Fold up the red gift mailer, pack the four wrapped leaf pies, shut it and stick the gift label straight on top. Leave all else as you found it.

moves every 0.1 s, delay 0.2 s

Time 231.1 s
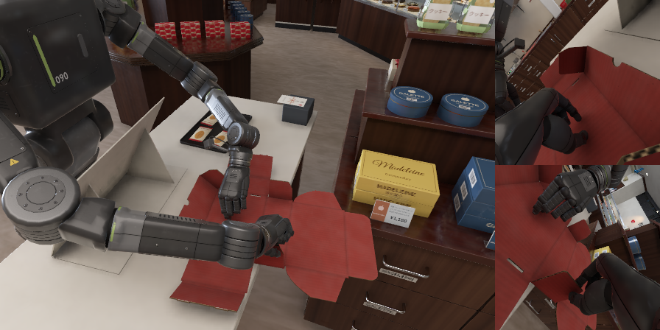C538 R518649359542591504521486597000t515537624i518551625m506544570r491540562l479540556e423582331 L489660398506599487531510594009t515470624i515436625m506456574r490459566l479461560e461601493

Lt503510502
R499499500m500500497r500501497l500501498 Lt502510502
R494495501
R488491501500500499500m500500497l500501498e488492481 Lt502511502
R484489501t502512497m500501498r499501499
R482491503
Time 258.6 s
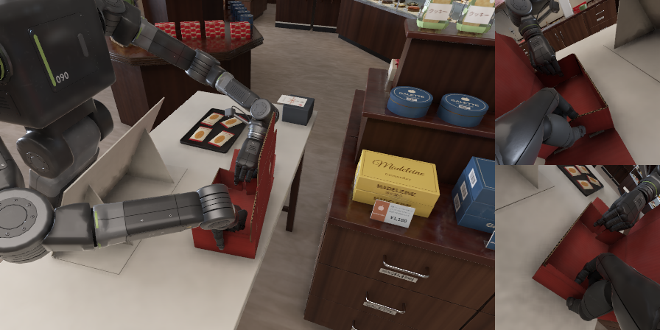C538 R485654371499600491521509597010t515527624i518559621m507547562r490544555l478542551e414588324 L494653425475597495520510598000t514460624i516448626m506455563r489459563l480461554e463595506

R500485496506500499500t501513497i499500501m499497508r500497508l501497507
R499489498t501518495i501489497m500498502r500500502l501499502
Rt501515496i502485496m500500497r500500497
R500498501t500511497i501492498r500500497
Rt500508498i500499500m500500497r500500497l501501498
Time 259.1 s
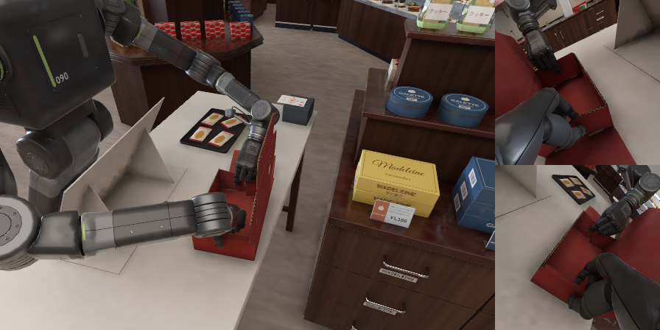C538 R485650369500600499522501598008t515531624i516563624m506544571r490541563l479539557e411588322 L494653424475597495520510597000t514460624i516448626m506455563r489459563l480461554e464595506

Rt500505499i500502501m500500497l500501498
Rt500507498i500499499r500501498
R499500501499500500500t501520493i502484494m500499499r500501500
R499501500497500500500t504534484i505471484
R499501500495500501500t505539479i506467480m500500499r499501499l500501499
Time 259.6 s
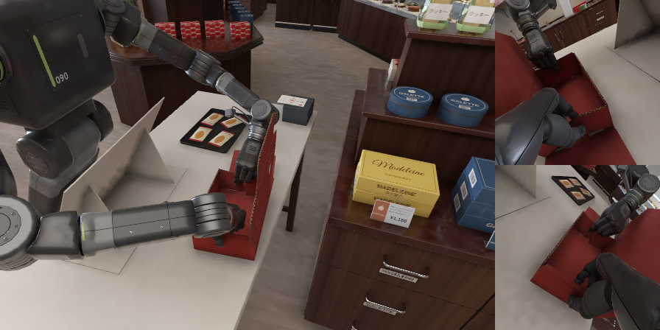C538 R485650369500600500522500598006t515531624i517561624m506545566r490541558l479541553e411588322 L494653424475597495520510597000t514460624i516448626m506455563r489459563l480461554e464595506

R499501500495501501500t506539479i507467480m500501498r499501498
R499500500497500501500t505538480l500501498
R499500500498500500500r500501498
R499500500498500500500m500500499
R499500500498500500500
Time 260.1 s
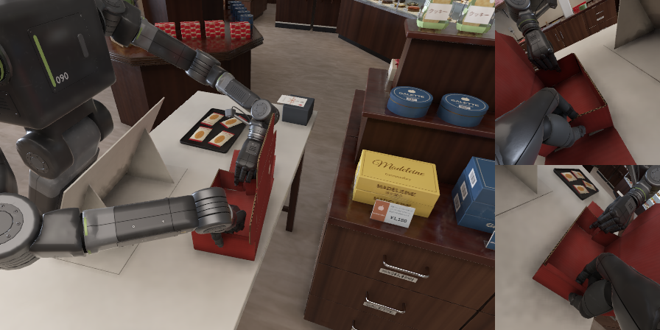C538 R484651368498600493522507597000t515536623i517557622m506545564r490543557l478542552e412587322 L494653425475597495520510597000t514460624i516448626m506455563r489459563l480461554e463595506

R500501500498500501500
R500502500
R499505500
R499509500
R499512500
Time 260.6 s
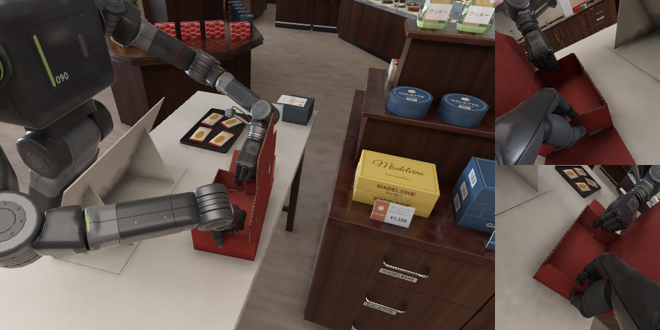C538 R484651368497600491522510597000t515536623i517557622m506545563r490543556l478542551e412586322 L494653425475597495520510597000t514460624i516448626m506455563r489459563l480461554e464595506

R498516500500499500500t506539477i506470482
R499519500e500505504
R499521500501500501500e500505504
Ri505473484
R498519499
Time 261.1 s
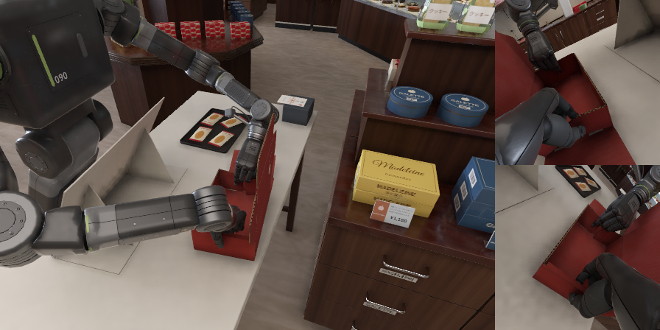C538 R485652368499600491522509597000t515535623i517554621m506546561r490543556l478542551e413587323 L494653425475597495520510598000t514460624i516447626m506455563r489459563l480461554e464595505

hold
hold
Ri505476486
hold
hold
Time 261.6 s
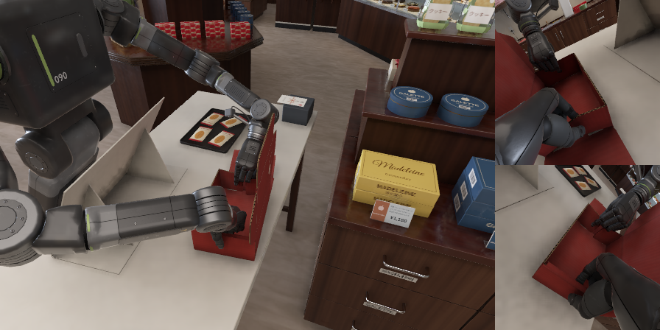C538 R485652368499600491523509597000t516534623i518551620m507546560r490543556l478542551e413586323 L494653425475597495520510598000t513460624i516447626m506455563r489459563l480461554e464595505

R498519498t503529488i503484492m500500502
R498519498502500501500t501507498i501496498m500500501
Rt500499500i500501500
R498517498502500502500
R498509496504500502500t500502499i500503501m500500502
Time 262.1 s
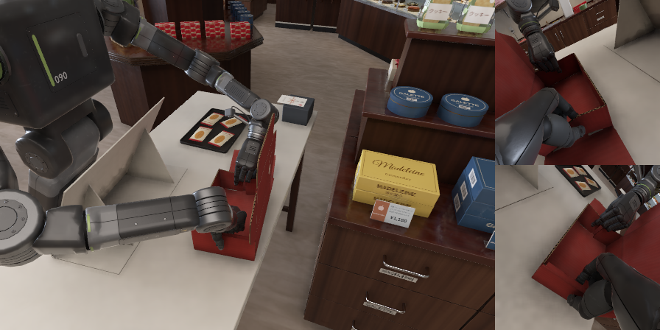C538 R485653369500600492522508597002t516531624i518550619m507546558r490543556l478542551e413587323 L494653425475597495520510598000t513460624i516447626m506455563r489459563l480461554e464595505

R498499496505500501500t500502499i500503501
R498491495506500500500t500495499i499512503m500500507r500499502l500499501
R498485496506500500500t500494500i498517504m499499512r500500504l501498505
R499488498i498517503r500499504l500499503
Rt500498501i498513502m500499508r500497504l501499505
